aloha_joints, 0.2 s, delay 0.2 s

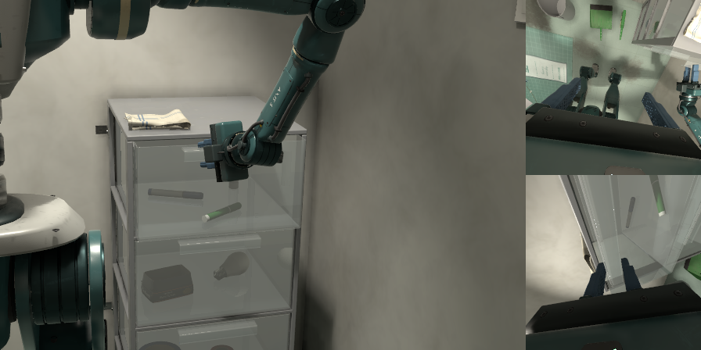R joints 62 85 -126 102 -92 -45 78, 401 -425 186, 92 25 -30, -29 -8 -95, 29. L joints 116 5 -93 96 -64 87 -90, 347 -66 467, 0 0 -100, 0 -100 0, 110. Torso joints 434. Camera -919 -105 564, 91 -30 -29, -31 -95 4
[2.033, 0.084, -1.618, 1.677, -1.113, 1.518, -1.570, 1.00, 1.078, 1.486, -2.195, 1.772, -1.609, -0.787, 1.358, 0.26, 0.434]

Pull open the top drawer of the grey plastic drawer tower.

[2.033, 0.087, -1.618, 1.682, -1.114, 1.516, -1.569, 1.00, 1.005, 1.633, -2.224, 1.907, -1.668, -0.794, 1.291, 0.00, 0.434]
